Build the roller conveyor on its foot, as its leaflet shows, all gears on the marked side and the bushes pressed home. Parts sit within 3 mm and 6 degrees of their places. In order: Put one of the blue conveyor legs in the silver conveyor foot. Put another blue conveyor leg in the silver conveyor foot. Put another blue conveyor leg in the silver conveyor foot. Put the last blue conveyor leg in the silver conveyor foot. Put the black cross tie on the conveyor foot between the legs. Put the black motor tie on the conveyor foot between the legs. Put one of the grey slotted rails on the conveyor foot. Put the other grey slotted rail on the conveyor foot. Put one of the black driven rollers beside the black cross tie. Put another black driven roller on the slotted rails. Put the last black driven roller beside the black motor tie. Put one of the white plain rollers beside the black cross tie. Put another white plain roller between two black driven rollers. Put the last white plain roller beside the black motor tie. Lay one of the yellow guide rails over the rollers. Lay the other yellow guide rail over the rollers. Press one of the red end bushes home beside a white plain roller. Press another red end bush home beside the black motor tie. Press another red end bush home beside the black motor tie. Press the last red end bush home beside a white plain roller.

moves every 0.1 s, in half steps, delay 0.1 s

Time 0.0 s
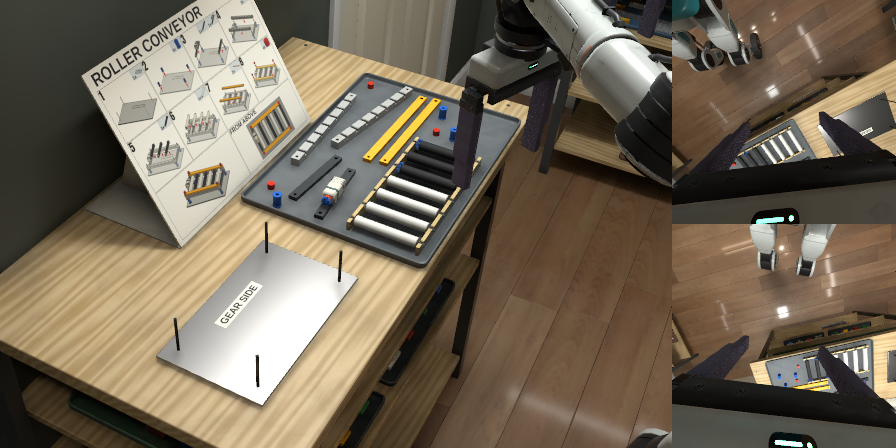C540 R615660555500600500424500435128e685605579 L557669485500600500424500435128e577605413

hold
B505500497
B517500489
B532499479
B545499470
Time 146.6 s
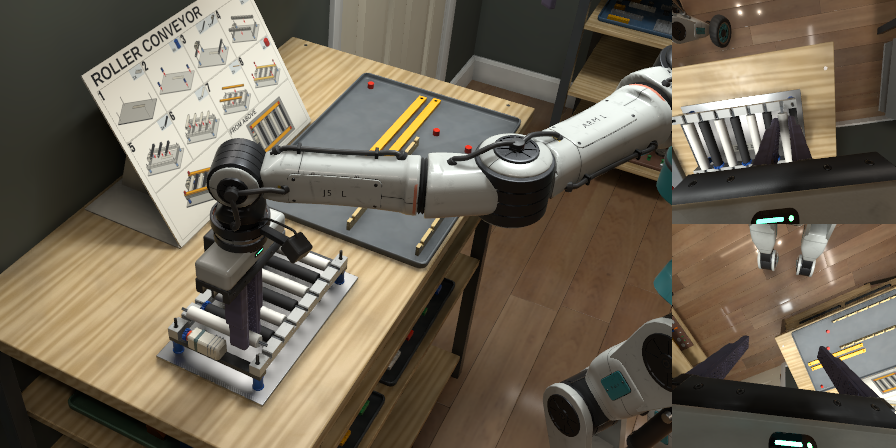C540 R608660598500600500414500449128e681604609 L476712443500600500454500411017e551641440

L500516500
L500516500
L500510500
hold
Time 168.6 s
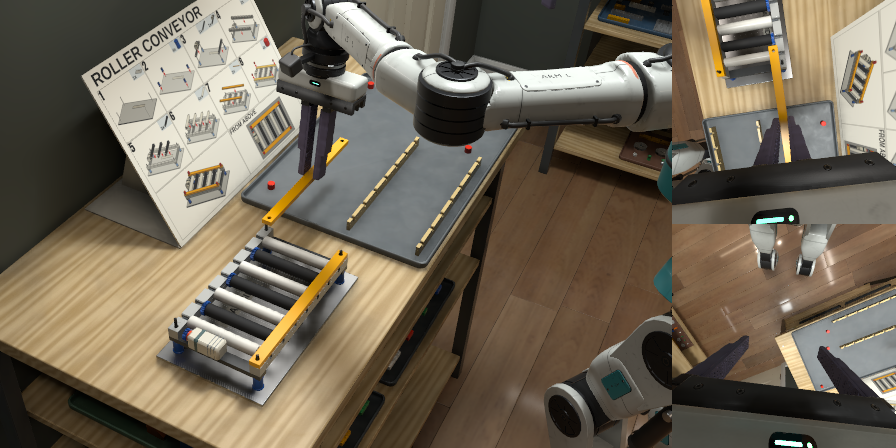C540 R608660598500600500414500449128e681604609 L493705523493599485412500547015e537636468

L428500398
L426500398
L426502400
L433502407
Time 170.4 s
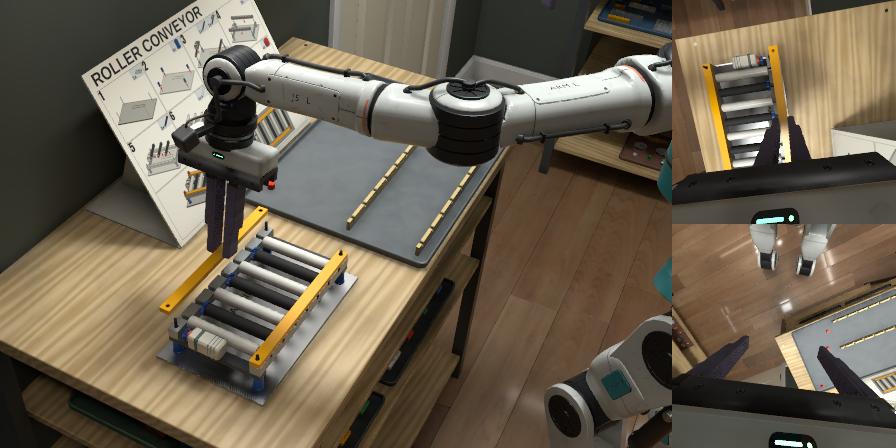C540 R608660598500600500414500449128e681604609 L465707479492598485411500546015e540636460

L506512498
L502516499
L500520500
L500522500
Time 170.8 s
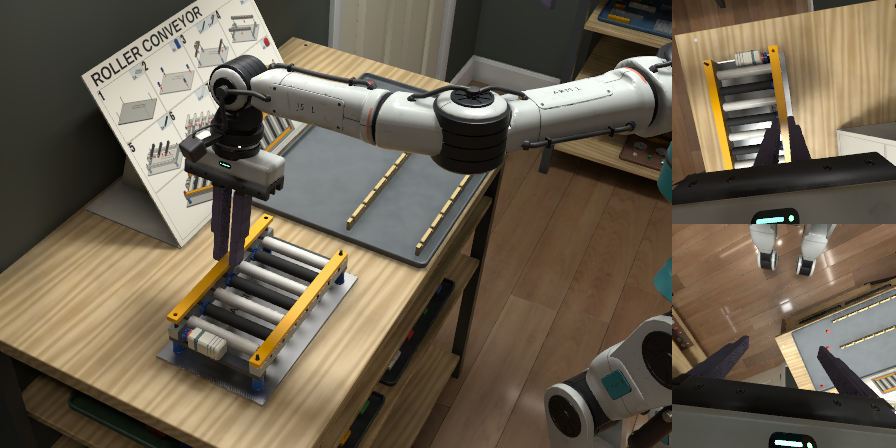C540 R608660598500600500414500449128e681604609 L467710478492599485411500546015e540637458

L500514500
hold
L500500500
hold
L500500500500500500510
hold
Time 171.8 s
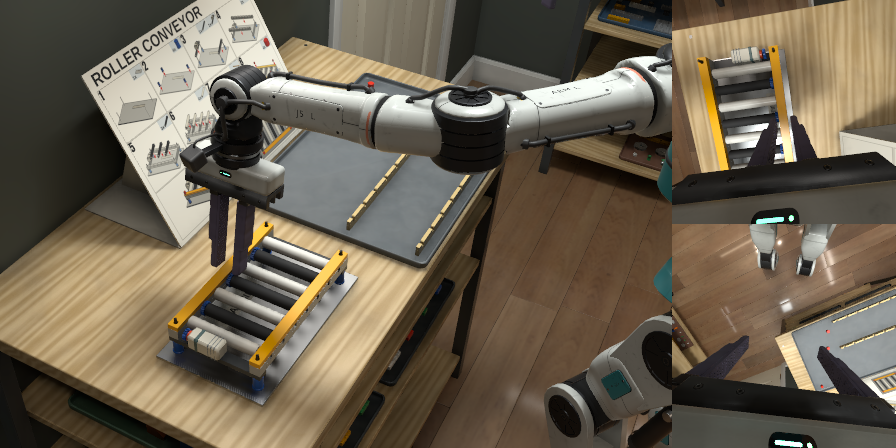C540 R608660598500600500414500449128e681604609 L467713478492599485411500546025e540637458

L503472503
L525466525
L553468552
L575480572502500499500
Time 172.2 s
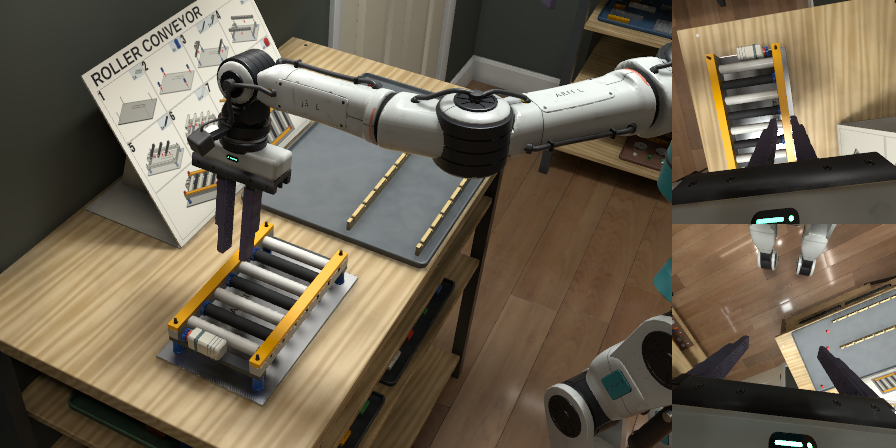C540 R608660598500600500414500449128e681604609 L471707482492599485411500546025e541637456

L587494583503500497500
L593502589505500496500
L596504592504500494500
L594504591506500494500
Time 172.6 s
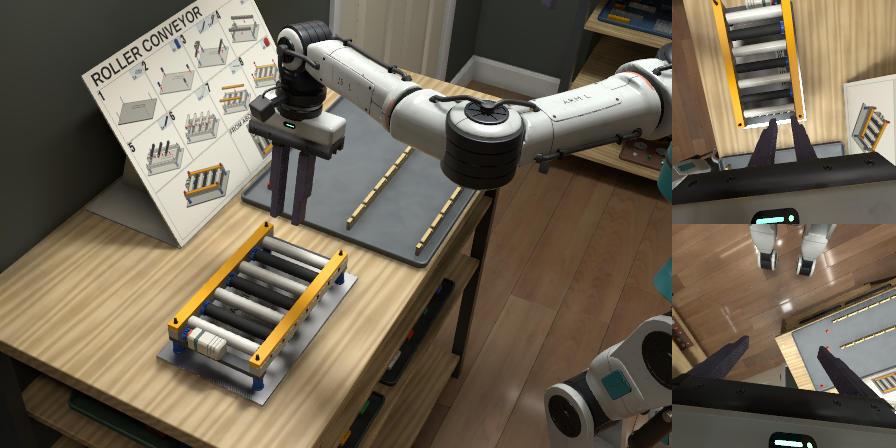C540 R608660598500600500414500449128e681604609 L490705500492599487411499546025e543637452

L594506591507500496500
L596508592507500496500
L596508592504500494500
Re500500500 L595508593504500494500e480490547
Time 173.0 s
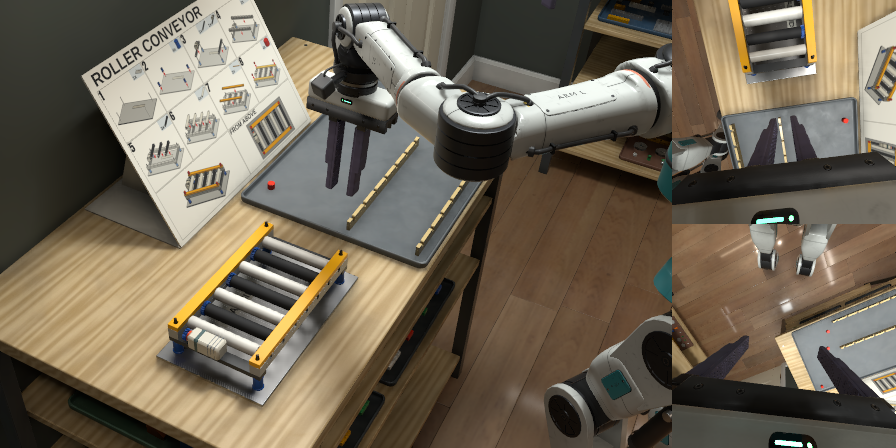C540 R608660598500600500414500449128e681604609 L510706520494599491411499546025e542637455

L594508591507500496500
L593506589507500496500
L593510589504500494500
L592508591507500496500
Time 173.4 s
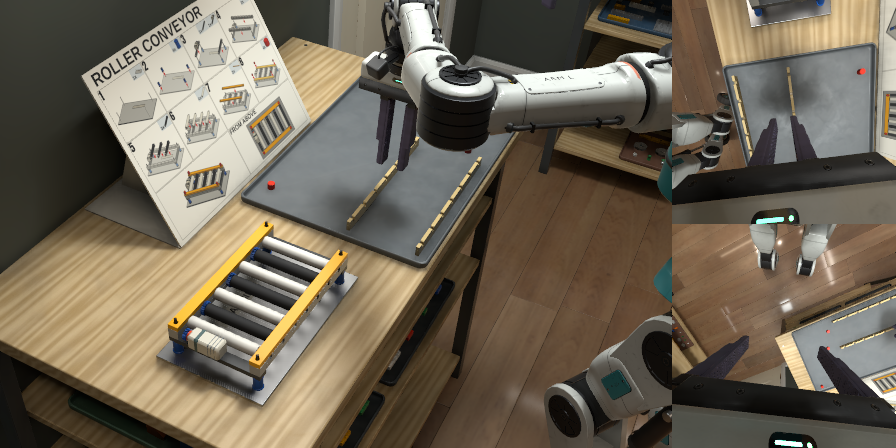C540 R608660598500600500414500449128e681604609 L533708543497600495411500546025e536635471

L594508591507500496500
L593508589505500496500e493494593
L591512588505500496500e500494599
L585520583e506496593
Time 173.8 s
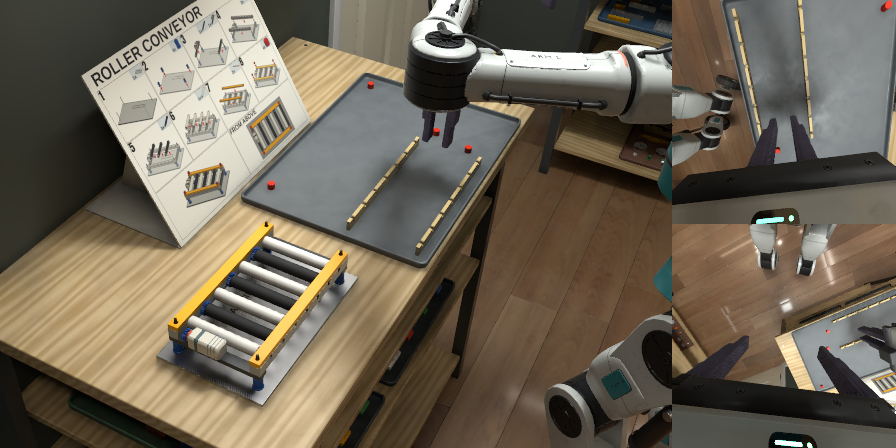C540 R608660598500600500414500449128e681603609 L551710561499600498411500546025e535634486

L578526575
L556524555
L534520533
L515512514
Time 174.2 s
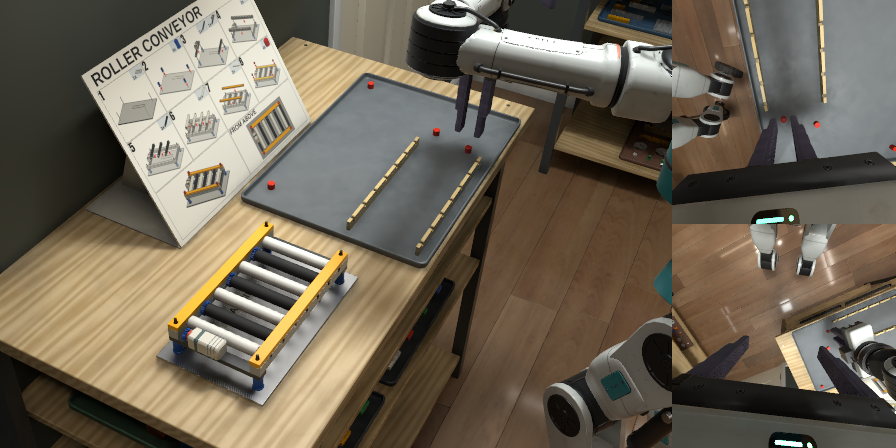C540 R608660598500600500414500449128e681604609 L566715575500600499411500546025e537635506

L504504505
hold
hold
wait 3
L497518499
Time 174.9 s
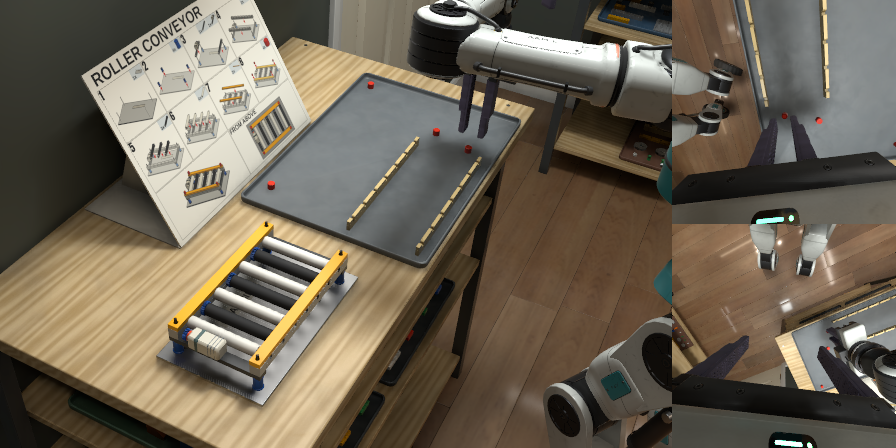C540 R608660598500600500414500449128e681604609 L567716576500600500411500546025e537636508

L495536497
L496542499
L498538501
L500524500
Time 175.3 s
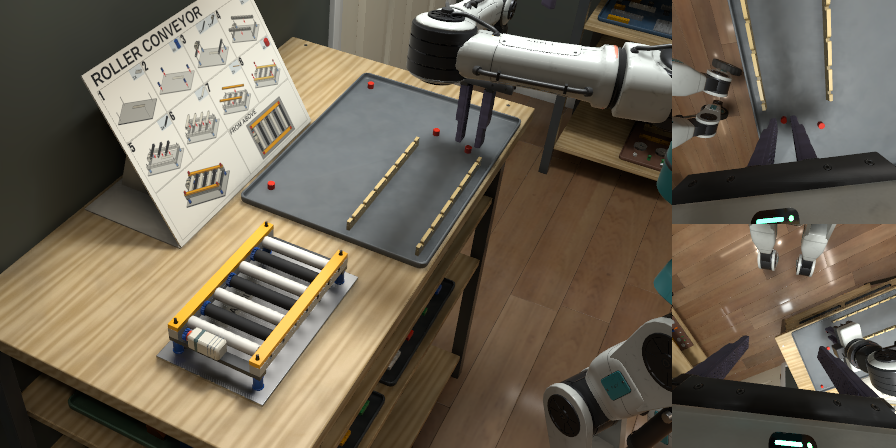C540 R608660598500600500414500449128e681604609 L566722576500600500411500546025e537639509

hold
hold
hold
L500500500500500500475
hold
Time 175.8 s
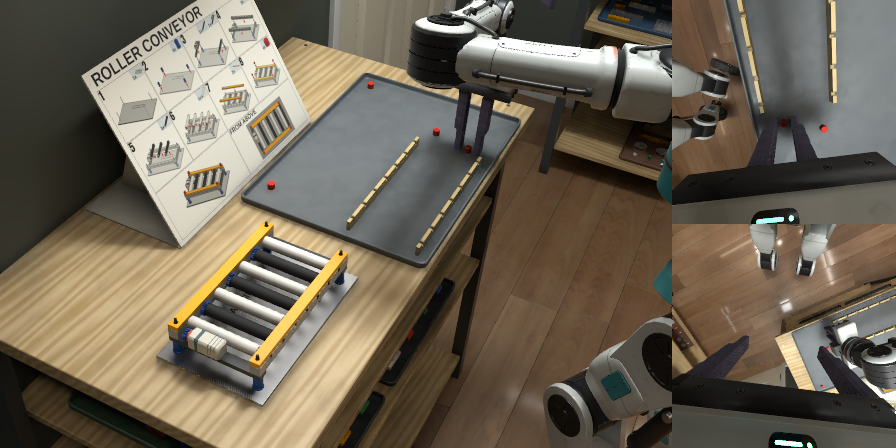C540 R608660598500600500414500449128e681604609 L566726576500600500411500546025e538640509

hold
hold
hold
hold
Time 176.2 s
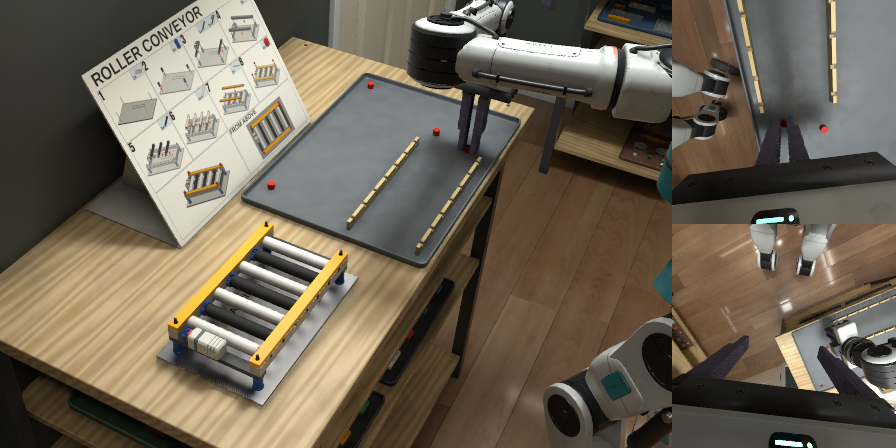C540 R608660598500600500414500449128e681604609 L566726576500600500411500546012e538640509

L500494500
L500484500
L499462498
L496438495
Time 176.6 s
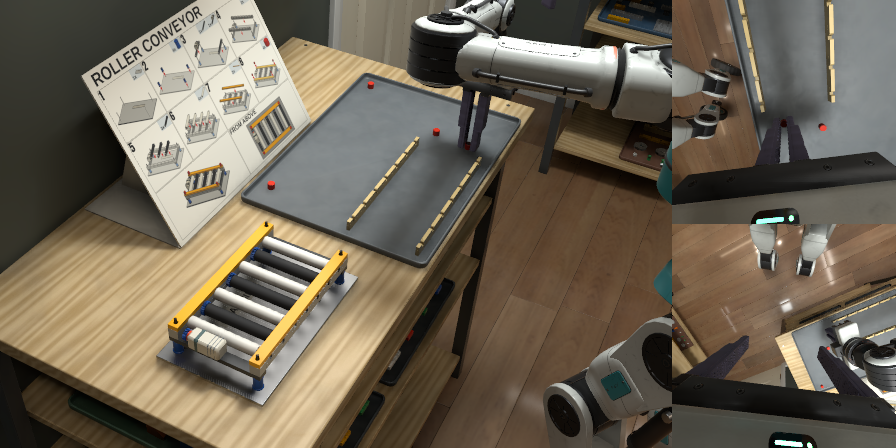C540 R608660598500600500414500449128e681604609 L566723576500600500411500546012e537639509

L480434471
L454444433e484470415
L436462405
L430480393
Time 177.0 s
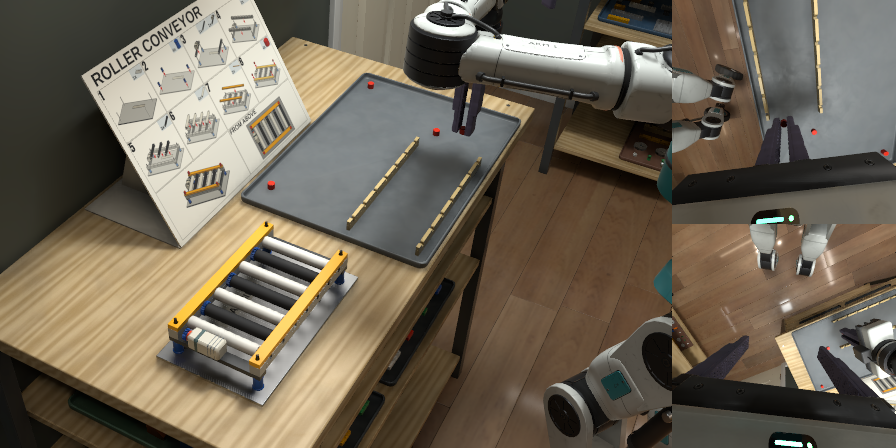C540 R608660598500600500414500449128e681604609 L558709563500600501411500546012e535633491

L428492391
L427496390
L427496390
L427496390
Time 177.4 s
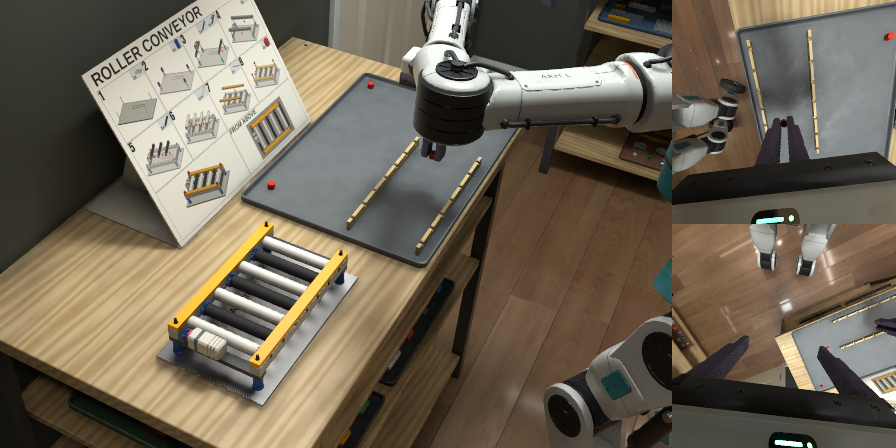C540 R608660598500600500414500449128e681604609 L544708542500600500411500546012e537635470

L425494390
L425494390
L426496392
L425496390
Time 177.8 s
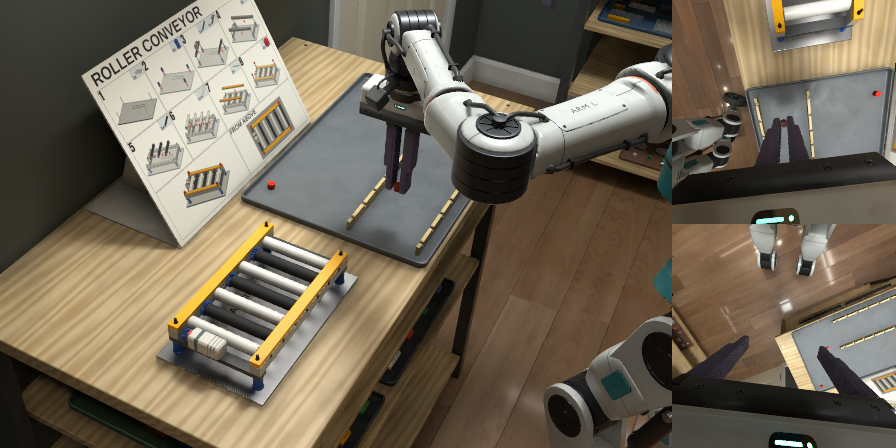C540 R608660598500600500414500449128e681604609 L527706517501600500411500546012e546638447

L428496393e543512447
L433498400e537512458
L445500419e526508472
L463500445
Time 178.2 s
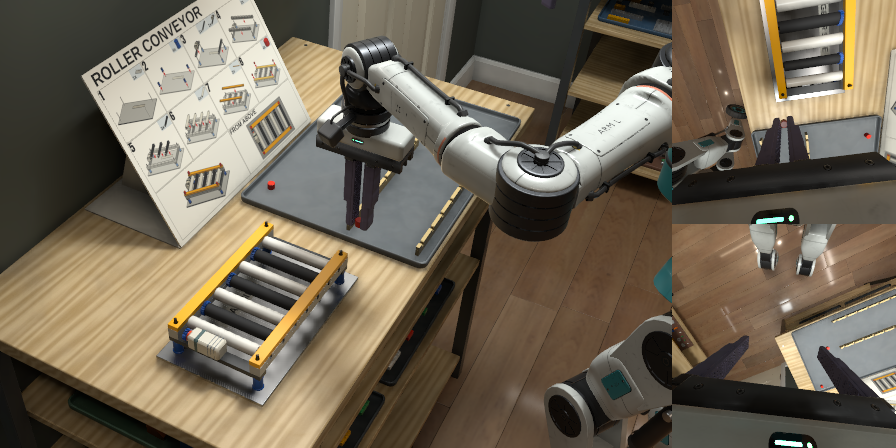C540 R608660598500600500414500449128e681603610 L511706492501600500411500546012e557641433

L480500471
L492500488
hold
hold
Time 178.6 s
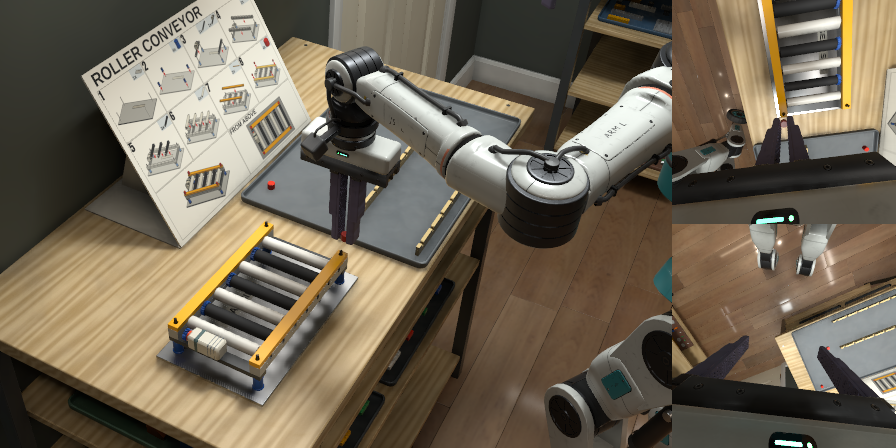C540 R608660598500600500414500449128e681603610 L508706488500600500411500546012e558641432

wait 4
L496506495
L492510490
L494512489
L496512493
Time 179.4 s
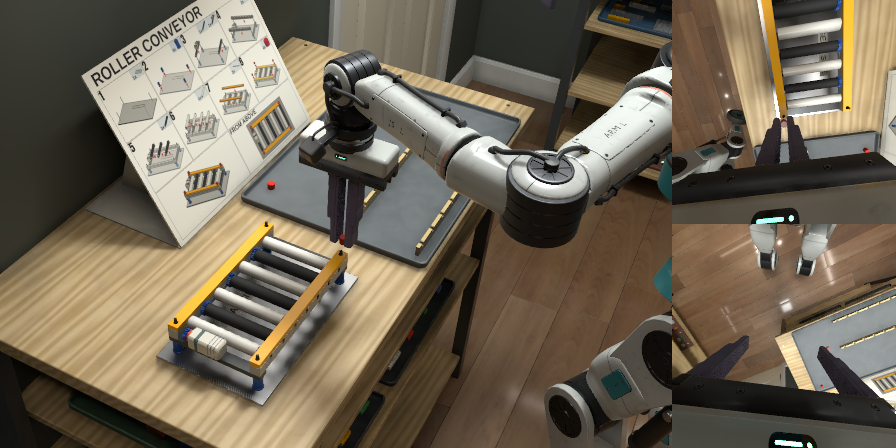C540 R608660598500600500414500449128e681603610 L508707487500600499411500546012e558641432

L499514496
L500516500
L500518500
L500520500
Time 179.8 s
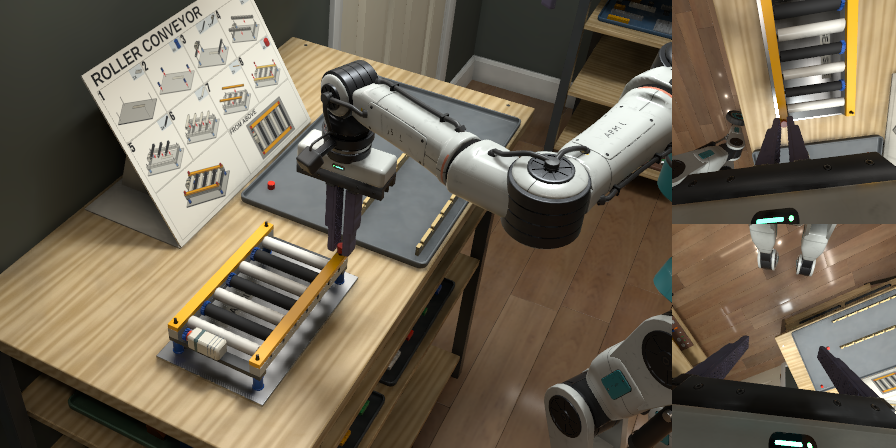C540 R608660598500600500414500449128e681603610 L507710486500600500411500546012e558641432

L500522500
L500530500
L500530500
hold
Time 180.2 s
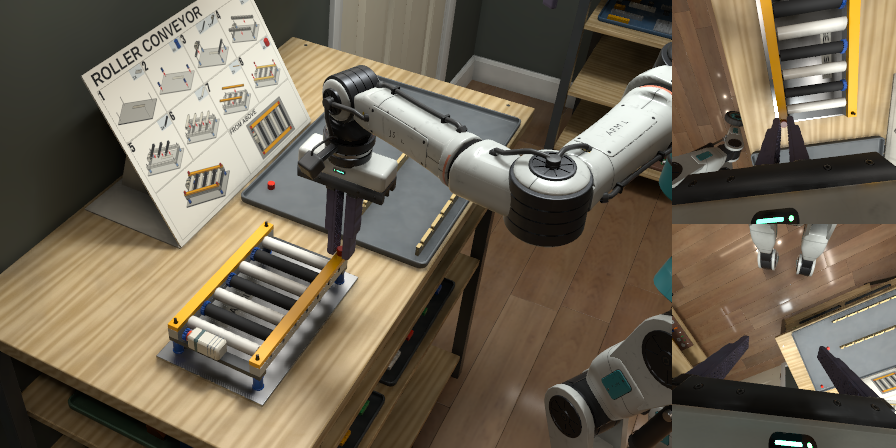C540 R608660598500600500414500449128e681603610 L507712486499600500411499546013e558640432

hold
L499520498
L499510498
L499502498
L499500498
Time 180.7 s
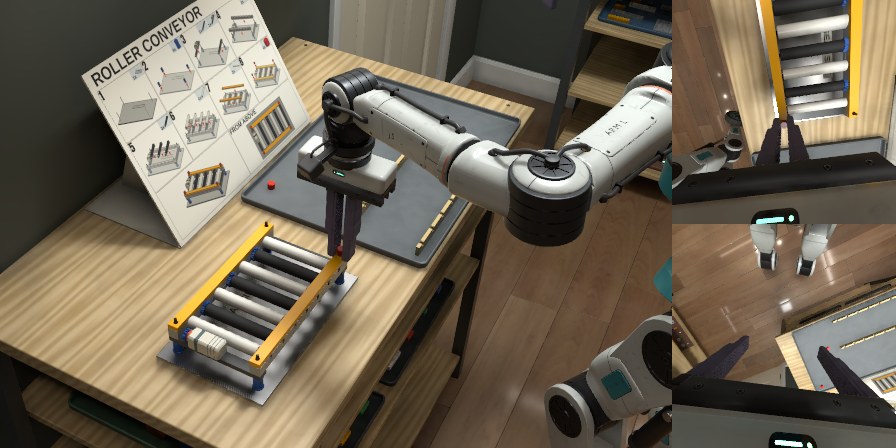C540 R608660598500600500414500449128e681604610 L507712487500600500411500546012e558641432

hold
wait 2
L500496500
L500494500
hold
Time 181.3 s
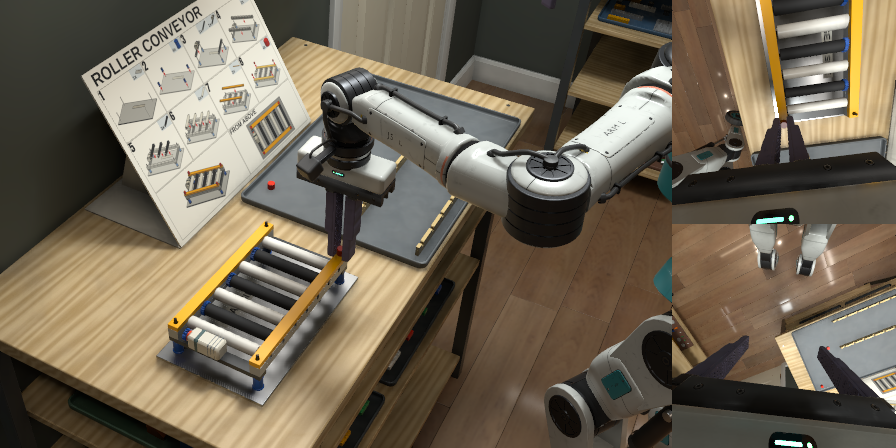C540 R608660598500600500414500449128e681603610 L507712487500600500411500546012e558640432

hold
hold
L502498499
hold
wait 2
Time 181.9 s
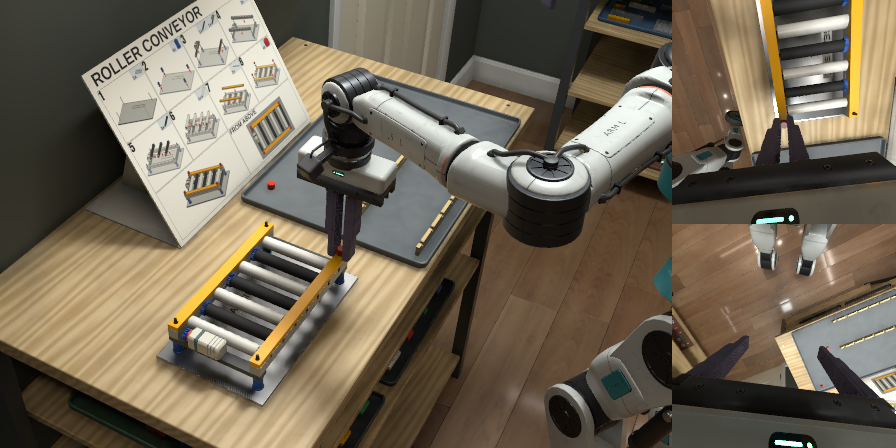C540 R607660598500600500414500449128e681603609 L507712487500600500411500546012e559640431

L500500500500500500500
hold
hold
hold
L500500500500500500513
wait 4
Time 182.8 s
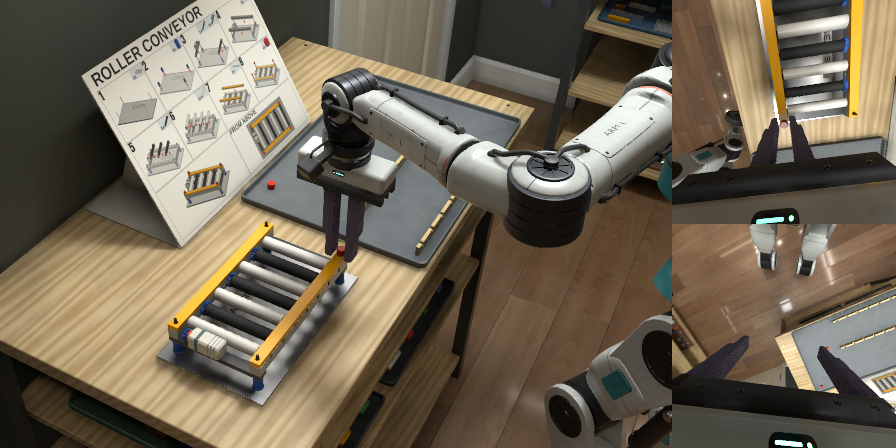C540 R608660598500600500414500449128e681603610 L507712487500600500411500546025e559640431

hold
L500496500
L500478500
L505464509
L521468544
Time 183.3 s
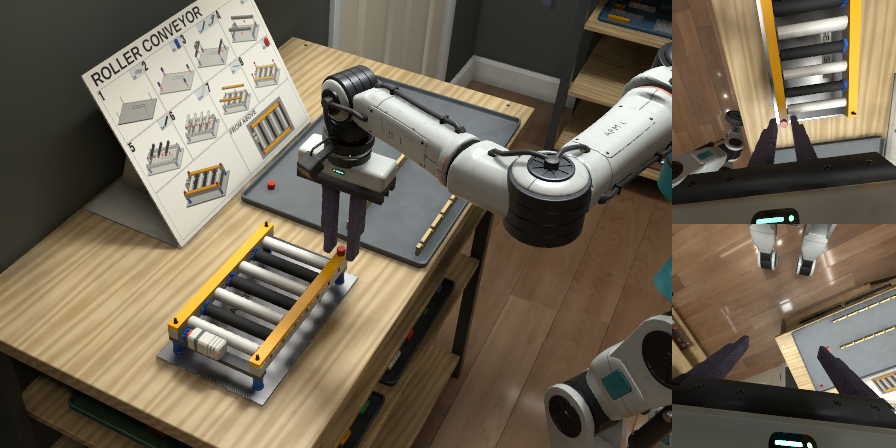C540 R608660598500600500414500449128e681603610 L507710486500600500411500546025e559640431

L536478583
L548492604
L553502613
L554506617
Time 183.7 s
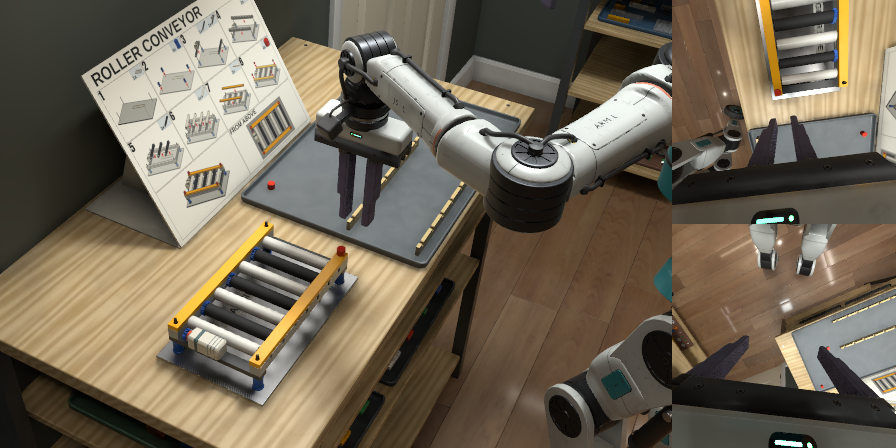C540 R608660598500600500414500449128e681603610 L514705502499600500411500546025e553639437

L555508619
L553508619
L552508617
Re500500500 L552508617e463488603
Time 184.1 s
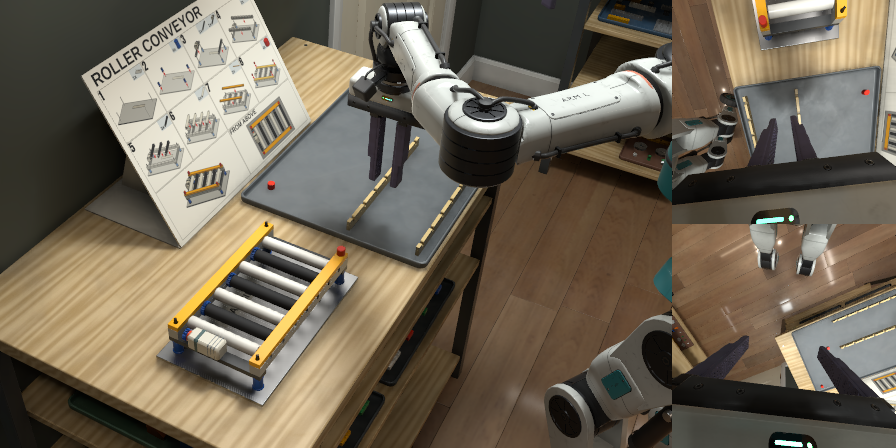C540 R608660598500600500414500449128e681603610 L526707528499600499411500546025e542637455

L554508617e471486609
L552508617e481488612
L554510617
L552510617
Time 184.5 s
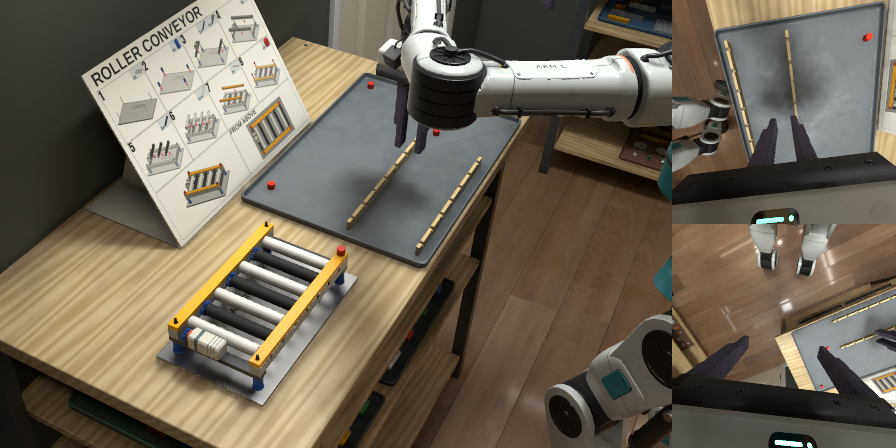C540 R608660598500600500414500449128e681603609 L538709554500600499411500546025e535634480

L552514616
L549522608
L542526593
L528524564
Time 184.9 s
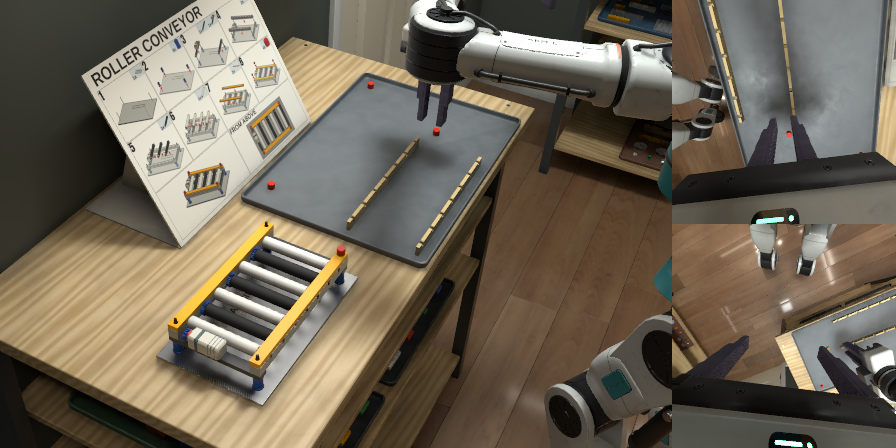C540 R608660598500600500414500449128e681603609 L549712580500600499411500546025e537636507

L515518537e511504534
L505512515e504498513
hold
hold
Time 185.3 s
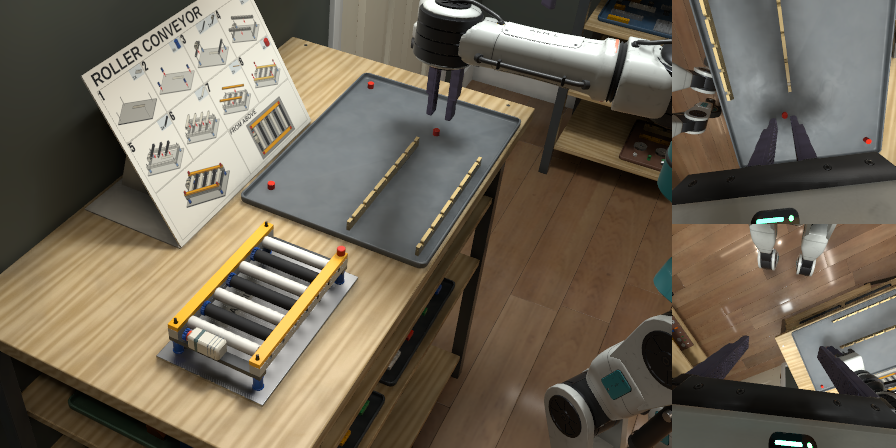C540 R608660598500600500414500449128e681603609 L554716589500600499411500546025e540637517

hold
hold
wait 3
L500502500
L497516499
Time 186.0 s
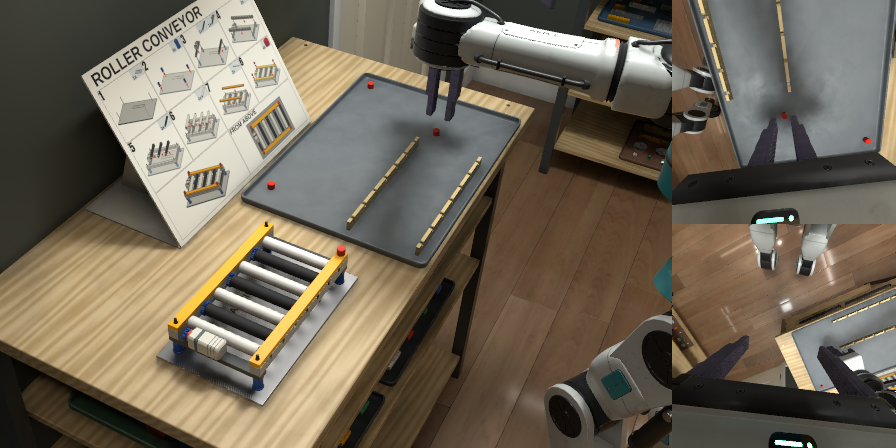C540 R608660598500600500414500449128e681603610 L554716589500600500411500546025e540637516

L495534497
L497542497
L499538498
L499524498
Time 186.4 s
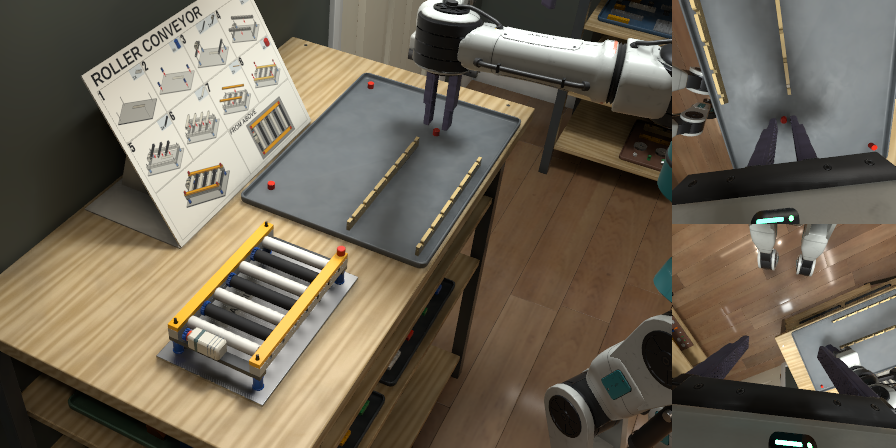C540 R608660598500600500414500449128e681603610 L553722589500600500411500546025e540640517

hold
hold
hold
L500500500500500500475
hold
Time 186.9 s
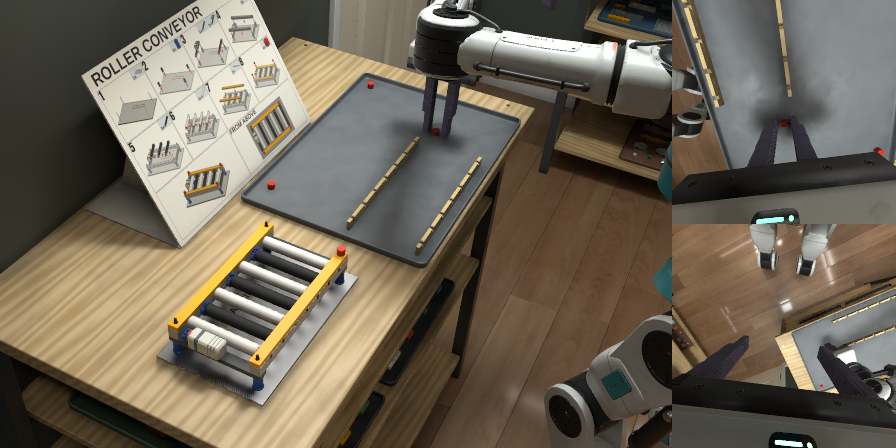C540 R608660598500600500414500449128e681603610 L553725589500600500411500546025e540641517

hold
hold
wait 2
L500494500
L500486500
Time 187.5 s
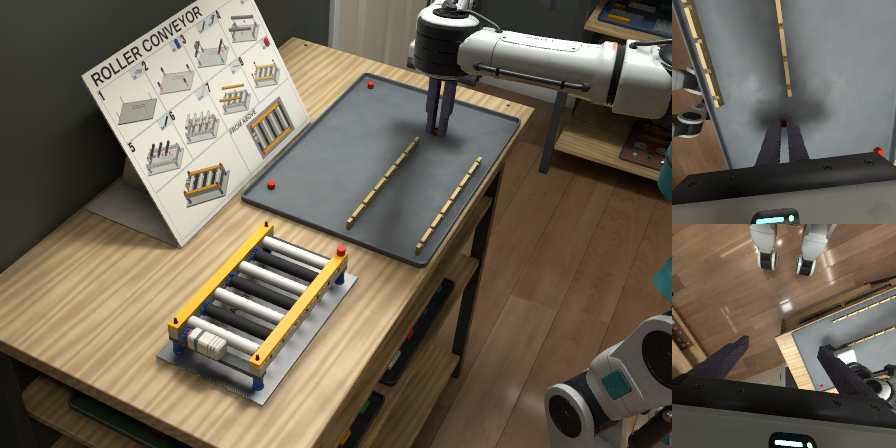C540 R608660598500600500414500449128e681603610 L553725589500600500411500546012e540641517

L500470500
L500452500
L489440480
L473436444
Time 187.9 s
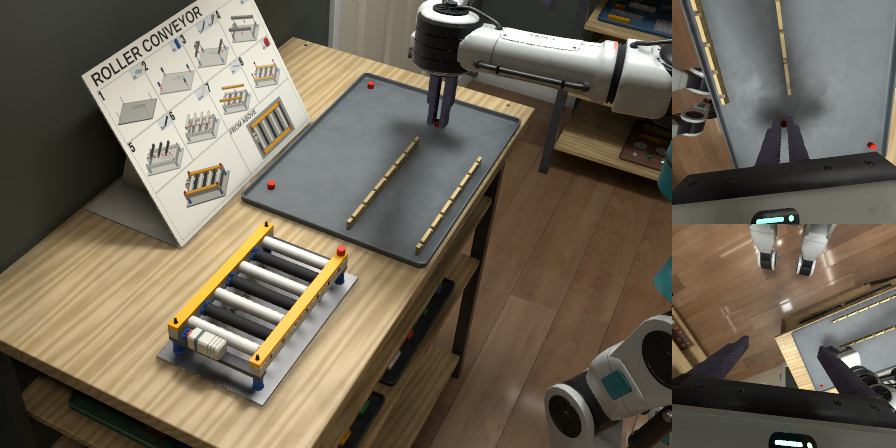C540 R608660598500600500414500449128e681603610 L553717588500600500411499546012e539637514

L460448412e475470407
L452472394
L447490387
L445494386
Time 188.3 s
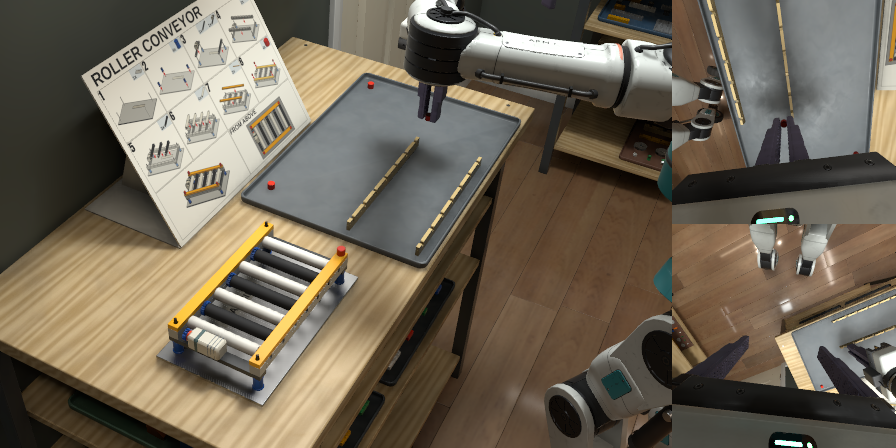C540 R608660598500600500414500449128e681603610 L545708572499600501411499546012e535633497

L445494386
L445494386
L444494384
L447494385
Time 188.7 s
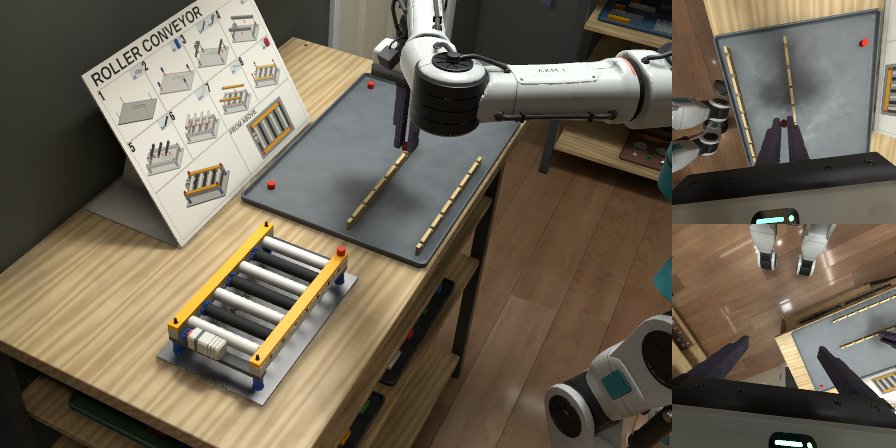C540 R608660598500600500414500449128e681603610 L533707546500600501411499546012e536635471

L447494385
L445494386
L445494386
L447496385e547514433
